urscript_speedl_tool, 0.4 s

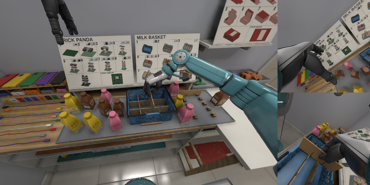R 62 356 355, -13 98 -11, -98 -15 -13, 0, tips 16 40 123, 20 52 125, 5 52 125. L -225 72 338, 0 100 0, 18 0 -98, 96, tips 15 12 123, 21 -106 124, 4 -106 125. Camera 513, 0 69 72, 100 0 0

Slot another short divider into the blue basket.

speedl(in_tool([0.000, -0.002, 0.012, 0.00, 0.00, 0.00]), a=5) # right
rq_move(254) # right
set_thumb([0.000, 0.000, 0.000]) # right
set_index([0.000, 0.000, 0.000]) # right
set_middle([0.000, 0.000, 0.000]) # right
speedl(in_tool([0.000, 0.000, 0.000, 0.00, 0.00, 0.00]), a=5) # left
rq_move(0) # left
set_thumb([0.000, 0.000, 0.000]) # left
set_index([0.000, 0.000, 0.000]) # left
set_middle([0.000, 0.000, 0.000]) # left
